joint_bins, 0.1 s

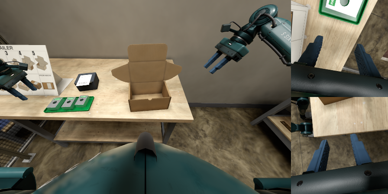R joints 86 51 -64 68 -71 104 -71, 524 -306 225, -6 50 -87, 100 9 -3, 40. L joints 101 68 -107 54 98 -88 81, 465 602 117, 0 -3 -100, -100 -10 0, 60. Torso joints 340. Base. Head 0 47. Camera 109 0 468, 68 0 -73, 0 -100 0

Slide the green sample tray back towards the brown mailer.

128 128 128 128 128 128 128 93 124 127 128 127 129 132 127 139 128 128 128 128 128 128
